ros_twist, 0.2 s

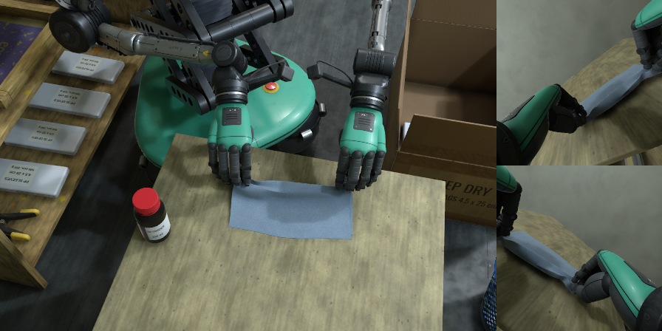R 486 -187 548, 40 -19 -90, 76 -48 44, 0, tips 15 35 124, 21 48 125, 4 47 125, -13 47 122, -28 49 109. L 590 -38 549, 29 -32 -90, -66 62 -43, 0, tips 15 -40 125, 22 -50 126, 4 -50 125, -13 -47 122, -28 -49 109. Camera 945 -433 1312, -51 29 -81, 52 86 -2

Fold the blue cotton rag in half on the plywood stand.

right_twist: {linear: {x: -0.030, y: 0.025, z: -0.035}, angular: {x: 0.00, y: 0.00, z: 0.00}}
right_gripper: {position: 0.000}
right_thumb: {thumb_x: 0.000, thumb_y: 0.000, thumb_z: 0.000}
right_index: {index_x: 0.000, index_y: 0.000, index_z: 0.000}
right_middle: {middle_x: 0.000, middle_y: 0.000, middle_z: 0.000}
right_ring: {ring_x: 0.000, ring_y: 0.000, ring_z: 0.000}
right_little: {little_x: 0.000, little_y: 0.000, little_z: 0.000}
left_twist: {linear: {x: -0.033, y: 0.027, z: -0.035}, angular: {x: 0.00, y: 0.00, z: 0.00}}
left_gripper: {position: 0.000}
left_thumb: {thumb_x: 0.000, thumb_y: 0.000, thumb_z: 0.000}
left_index: {index_x: 0.000, index_y: 0.000, index_z: 0.000}
left_middle: {middle_x: 0.000, middle_y: 0.000, middle_z: 0.000}
left_ring: {ring_x: 0.000, ring_y: 0.000, ring_z: 0.000}
left_little: {little_x: 0.000, little_y: 0.000, little_z: 0.000}
